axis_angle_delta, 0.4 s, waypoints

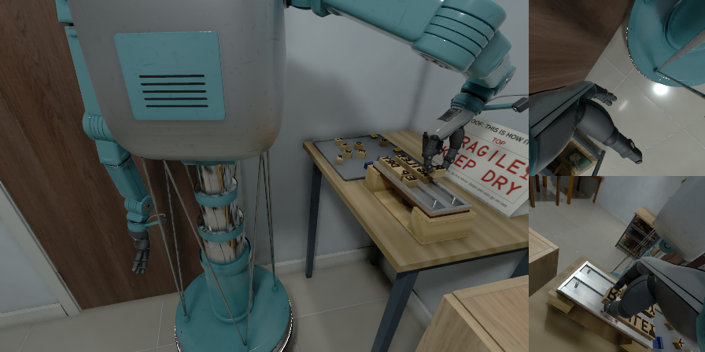R -47 -560 933, -15 -5 -99, -26 97 -1, 12, tips 15 28 124, 15 65 125, 6 45 62. L -74 279 542, -82 -3 -57, -54 -29 79, 96, tips 15 12 123, 21 -106 124, 4 -106 125. Base. Camera -648 -204 1268, 85 8 -52, 8 -100 -3

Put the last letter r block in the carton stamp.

right position: 0.4 0.1 -2.0; gripper: 0.0; thumb: 0.1 1.4 -0.3; index: 0.2 -1.4 -0.4; middle: 0.0 0.0 0.0
left thumb: 0.0 0.0 0.0
